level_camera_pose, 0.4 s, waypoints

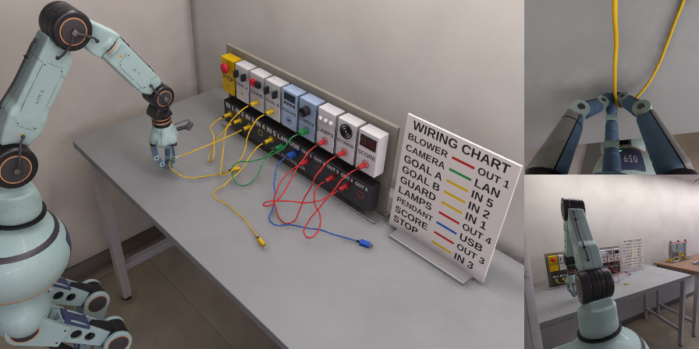R -313 1004 1442, 0 100 0, 0 0 -100, 0, tips 0 -5 148, 6 2 148, -4 3 148. Base. Camera 1044, 0 59 81, 100 1 0
R422751611500600500500500400000t500500500i500500500m500500500 B500500500

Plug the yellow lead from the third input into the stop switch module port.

R415751612500600500500500400000t500507497i490496495m509495495
